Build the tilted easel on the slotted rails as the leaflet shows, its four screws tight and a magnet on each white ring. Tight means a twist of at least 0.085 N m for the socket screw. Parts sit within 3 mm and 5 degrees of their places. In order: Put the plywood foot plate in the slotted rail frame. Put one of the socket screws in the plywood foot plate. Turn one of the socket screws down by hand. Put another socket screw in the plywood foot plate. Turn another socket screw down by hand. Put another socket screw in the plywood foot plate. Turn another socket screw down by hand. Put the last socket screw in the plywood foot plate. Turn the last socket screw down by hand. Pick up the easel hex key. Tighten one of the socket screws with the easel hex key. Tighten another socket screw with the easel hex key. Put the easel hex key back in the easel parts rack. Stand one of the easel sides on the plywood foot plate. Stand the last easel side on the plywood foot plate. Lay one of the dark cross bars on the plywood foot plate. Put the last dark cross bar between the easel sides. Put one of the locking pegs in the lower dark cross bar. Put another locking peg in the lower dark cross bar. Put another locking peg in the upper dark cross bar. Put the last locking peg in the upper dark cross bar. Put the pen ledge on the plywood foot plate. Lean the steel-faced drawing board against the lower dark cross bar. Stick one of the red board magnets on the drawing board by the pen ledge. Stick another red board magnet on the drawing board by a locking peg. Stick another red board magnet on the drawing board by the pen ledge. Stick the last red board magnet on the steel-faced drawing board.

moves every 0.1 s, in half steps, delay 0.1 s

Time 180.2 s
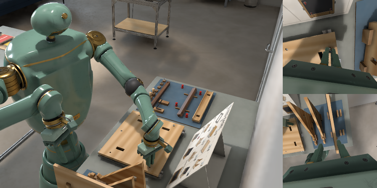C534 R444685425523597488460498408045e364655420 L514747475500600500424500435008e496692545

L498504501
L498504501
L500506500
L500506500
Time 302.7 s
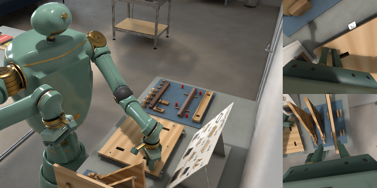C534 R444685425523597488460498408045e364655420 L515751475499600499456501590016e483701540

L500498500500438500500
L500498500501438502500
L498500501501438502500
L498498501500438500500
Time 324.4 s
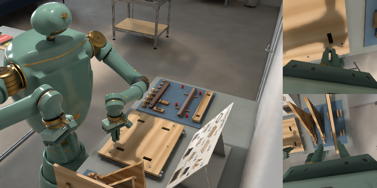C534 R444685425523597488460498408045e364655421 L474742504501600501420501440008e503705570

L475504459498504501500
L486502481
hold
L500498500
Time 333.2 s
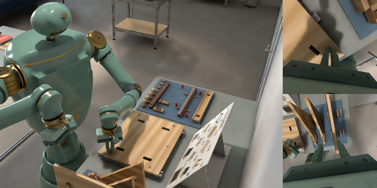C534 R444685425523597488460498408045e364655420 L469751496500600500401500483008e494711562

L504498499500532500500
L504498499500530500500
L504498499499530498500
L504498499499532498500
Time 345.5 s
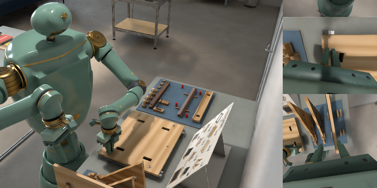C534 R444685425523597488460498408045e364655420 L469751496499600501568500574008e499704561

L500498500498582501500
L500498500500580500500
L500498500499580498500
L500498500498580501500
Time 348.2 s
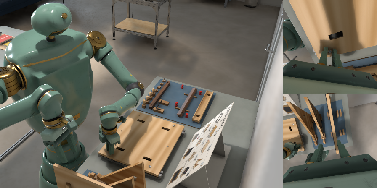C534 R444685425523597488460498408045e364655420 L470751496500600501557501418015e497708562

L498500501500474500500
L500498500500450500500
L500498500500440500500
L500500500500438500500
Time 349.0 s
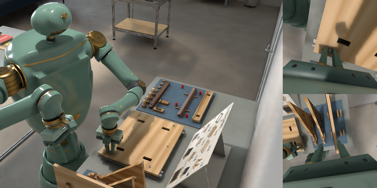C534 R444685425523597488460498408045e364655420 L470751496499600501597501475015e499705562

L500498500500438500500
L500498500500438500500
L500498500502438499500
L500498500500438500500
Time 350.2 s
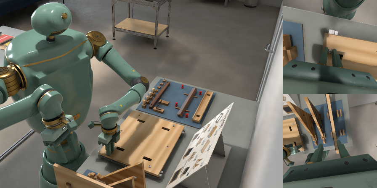C534 R444685425523597488460498408045e364655420 L470751496499600500542501591015e503699560

L498498501500436500500
L498498501500438500500
L498500501500438500500
L498500501500436500500
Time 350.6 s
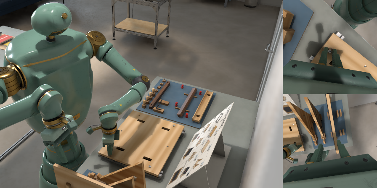C534 R444685425523597488460498408045e364655420 L469751496500600499497501600015e504697560

L500500500500438500500
L499498498500438500500
L500498500500442500500
L498498501500464500500
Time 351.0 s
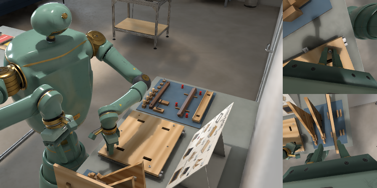C534 R444685425523597488460498408045e364655420 L469751496500600499452501588015e505695559

hold
L500500500
L501500502501500502500
hold
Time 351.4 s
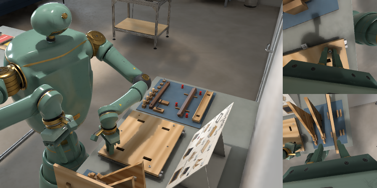C534 R444685425523597488460498408045e364655420 L469751496500600499443501582015e505694559

L500498500500500500500
hold
hold
hold
L498500501500500500496
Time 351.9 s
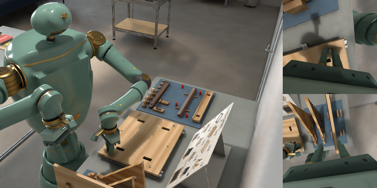C534 R444685425523597488460498408045e364655420 L469751496500600500443500582015e505694559

hold
L498500501500500500497
hold
L501498502500500500497
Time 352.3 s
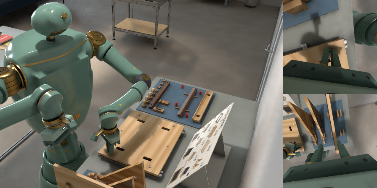C534 R444685425523597488460498408045e364655420 L469751496500600500443500582009e505694559

hold
hold
hold
hold
L500498500
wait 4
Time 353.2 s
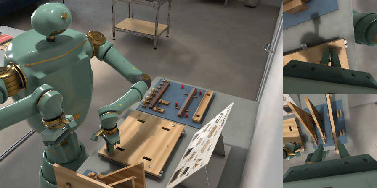C534 R444685425523597488460498408045e364655420 L469751496500600500443500582008e505694559

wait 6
L500500500500518500500
L500500500500550500500
L500500500499572498500
L498500501499580498500
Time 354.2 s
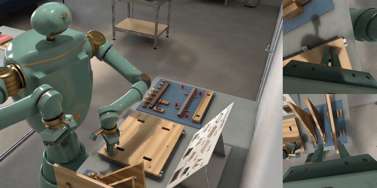C534 R444685425523597488460498408045e364655420 L469751496499600500457500590008e505694559

L498500501500580500500
L498500501500580500500
L498500501498582501500
L500500500500582500500
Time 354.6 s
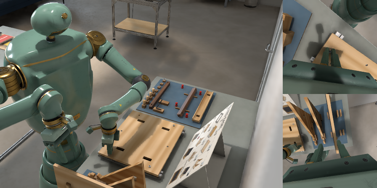C534 R444685425523597488460498408045e364655420 L469751496500600500515500599009e504696559

L500500500500580500500
L501500502500580500500
L501500502500582500500
L501500502500582500500
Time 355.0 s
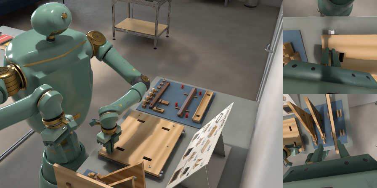C534 R444685425523597488460498408045e364655420 L470751496499600500568500573009e504697560

L498498501500580500500
L498498501500580500500
L498498501500582500500
L498498501498580501500
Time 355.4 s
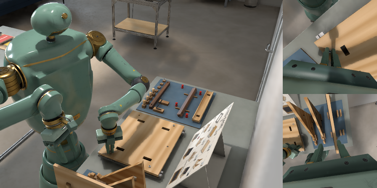C534 R444685425523597488460498408045e364655420 L470751496500600501598500522009e503698560

L498498501498580501500
L498498501500582500500
L498498501500582500500
L498498501500580500500
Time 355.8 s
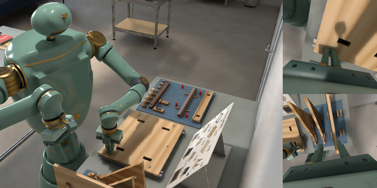C534 R444685425523597488460498408045e364655420 L470751496500600500593500463009e502700561

L498498501500580500500
L498498501500564500500
L498498501501532502500
hold
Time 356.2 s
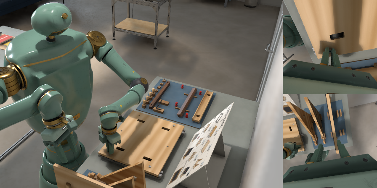C534 R444685425523597488460498408045e364655420 L470751496500600500560500420009e502701561

L498498501500500500500
hold
hold
L498498501500500500507
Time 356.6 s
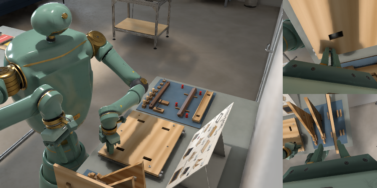C534 R444685425523597488460498408045e364655420 L470751496500600501557501418009e502701561

hold
hold
L500500500
hold
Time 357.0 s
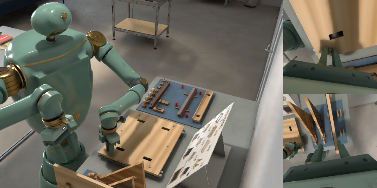C534 R444685425523597488460498408045e364655420 L469751496500600501557501418016e502701561

hold
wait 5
L501500502500486500500
L501500502500462500500
L500498500500444500500
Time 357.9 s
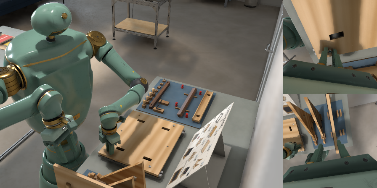C534 R444685425523597488460498408045e364655420 L470751496500600501563501422016e502701561

L498498501500438500500
L498498501500438500500
L500500500500436500500
L500500500500436500500
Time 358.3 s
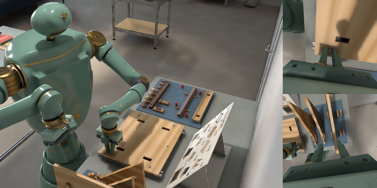C534 R444685425523597488460498408045e364655420 L470751496499600501591501458016e503699560

L500498500500438500500
L498498501500438500500
L498498501500438500500
L500500500500436500500
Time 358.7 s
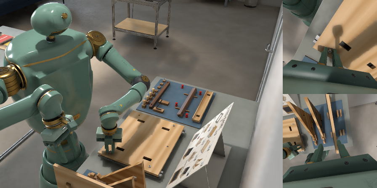C534 R444685425523597488460498408045e364655420 L470751496499600500600501503016e504697560

L500500500500438500500
L498500501500438500500
L498498501500438500500
L500498500500438500500
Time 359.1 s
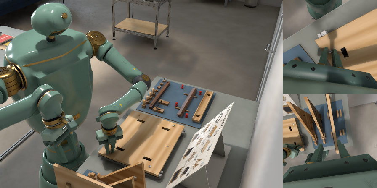C534 R444685425523597488460498408045e364655420 L470751496499600500588501548016e505695560

L500498500502438499500
L500500500502438499500
L498498501500438500500
L498498501500438500500
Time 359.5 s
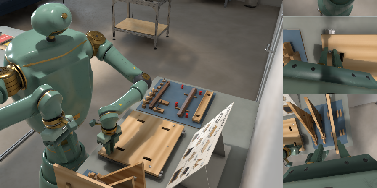C534 R444685425523597488460498408045e364655420 L470751496500600500557500582016e505693559

L500500500500438500500
L500500500500438500500
L500498500500436500500
L500498500500436500500
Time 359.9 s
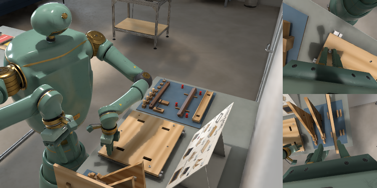C534 R444685425523597488460498408045e364655420 L470751496499600500515500599016e506691558

L501500502500438500500
L498500501500438500500
L498498501500436500500
L498498501500438500500
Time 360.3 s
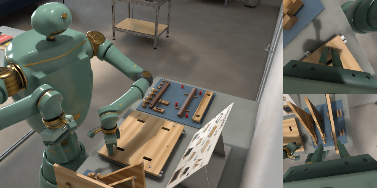C534 R444685425523597488460498408045e364655420 L469751496500600499468500595016e507689558

L498500501500452500500
L500500500500476500500
L500498500
hold
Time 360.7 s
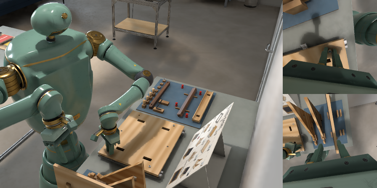C534 R444685425523597488460498408045e364655420 L469751496500600499443500582016e507688557

hold
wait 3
L500500500500500500496
hold
L500500500500500500497
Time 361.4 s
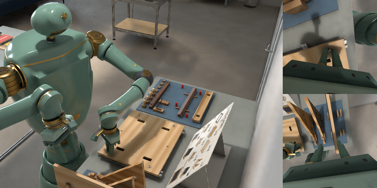C534 R444685425523597488460498408045e364655420 L469751496500600500443500582011e507688557

hold
L500498500500500500497
hold
hold
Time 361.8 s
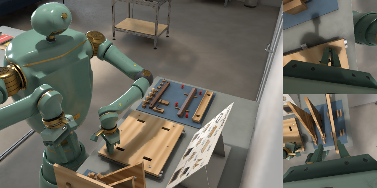C534 R444685425523597488460498408045e364655420 L469751496500600500443500582009e507688557

hold
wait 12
L501498502500518500500
L501498502500550500500
L501498502500572500500
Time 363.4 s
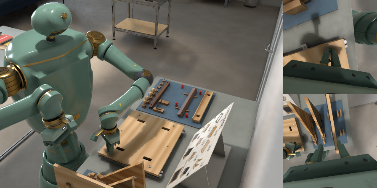C534 R444685425523597488460498408045e364655420 L469751496500600500447500585009e507688557

L498498501500580500500
L498498501500582500500
L498498501500582500500
L498498501500582500500
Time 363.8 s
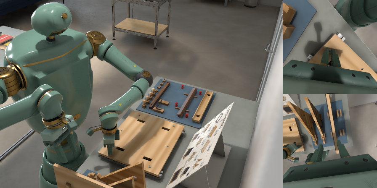C534 R444685425523597488460498408045e364655420 L469751496499600500501500600009e507689557

L498498501498580501500
L498498501498580501500
L498498501500580500500
L498498501500580500500
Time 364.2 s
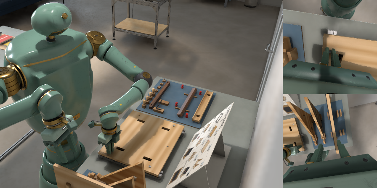C534 R444685425523597488460498408045e364655420 L470751496499600500557500582009e506691558

L498498501498580501500
L498498501498580501500
L498498501500582500500
L498498501500580500500
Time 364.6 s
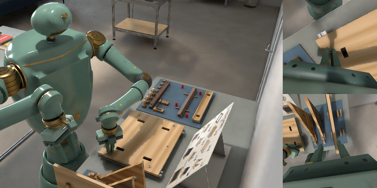C534 R444685425523597488460498408045e364655420 L470751496499600500593501536009e506693559

L498498501500580500500
L498498501498580501500
L498498501498582501500
L500498500500582500500
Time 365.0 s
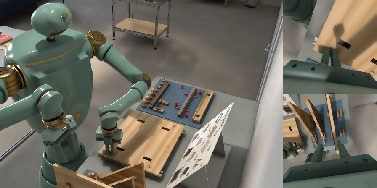C534 R444685425523597488460498408045e364655420 L470751496499600501597501477009e505694559

L500498500500582500500
L500498500500580500500
L500498500500562500500
L498498501500530500500
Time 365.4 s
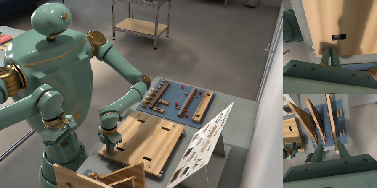C534 R444685425523597488460498408045e364655420 L470751496500600501567501426009e504696559

L498498501500508500500
hold
hold
L498498501500500500507
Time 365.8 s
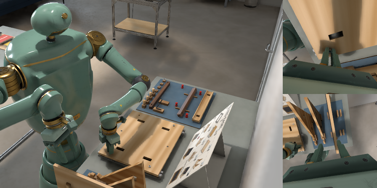C534 R444685425523597488460498408045e364655420 L470751496500600501557501418009e504696559

hold
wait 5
L500500500
hold
hold
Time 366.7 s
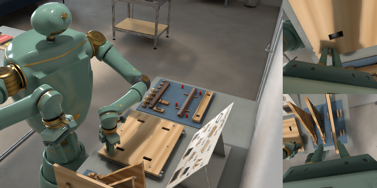C534 R444685425523597488460498408045e364655420 L469751496500600501556501417016e504696559

hold
L498500501500486500500
L500500500500462500500
L501498502500444500500
L501498502500436500500
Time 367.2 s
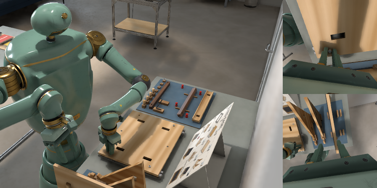C534 R444685425523597488460498408045e364655420 L469751495500600501570501429016e504696559

L498498501500436500500
L497500500500438500500
L497500500500438500500
L500498500500438500500
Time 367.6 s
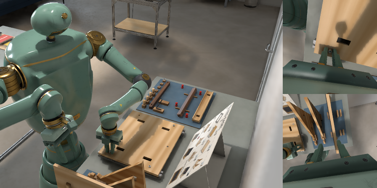C534 R444685425523597488460498408045e364655420 L469751496499600501595501468016e505694559

L500498500500438500500
L501500502500436500500
L501500502502436499500
L500498500500438500500
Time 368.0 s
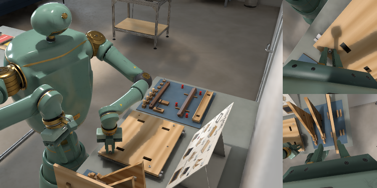C534 R444685425523597488460498408045e364655420 L470751496499600501599501515016e506692558

L497498500500438500500
L498500501500438500500
L498500501500438500500
L500498500500438500500
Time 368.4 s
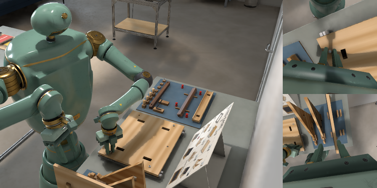C534 R444685425523597488460498408045e364655420 L470751496499600500585501553016e507690558

L500498500502438499500
L500500500502438499500
L498500501500438500500
L500498503500438500500
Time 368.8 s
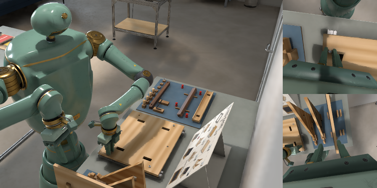C534 R444685425523597488460498408045e364655420 L470751496499600500548500588016e507688557

L501498502500438500500
L500498500500436500500
L498500501500436500500
L498500501500438500500
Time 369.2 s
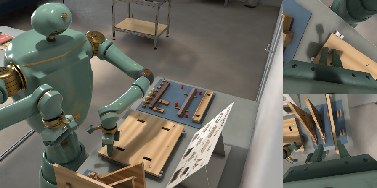C534 R444685425523597488460498408045e364655420 L470751496499600500503500600016e508686557

L498498501500438500500
L500498500500438500500
L500500500500438500500
L500500500500452500500
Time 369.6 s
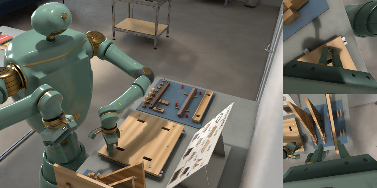C534 R444685425523597488460498408045e364655420 L469751496499600499458500591016e508684556

L498498501500476500500
hold
hold
hold
L500500500
